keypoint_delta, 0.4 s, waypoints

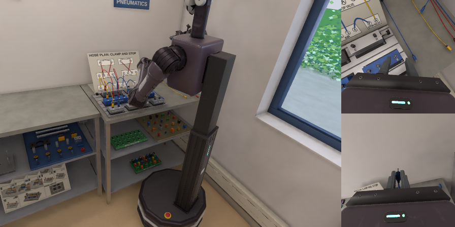R 63 379 1893, -75 35 56, 66 49 57, 13. L -46 634 1480, -1 82 57, 100 0 1, 40. Base. Camera 1612, 7 51 86, 99 -14 0

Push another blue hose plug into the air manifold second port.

R500500500508506507492494493 L500500500 B500500500
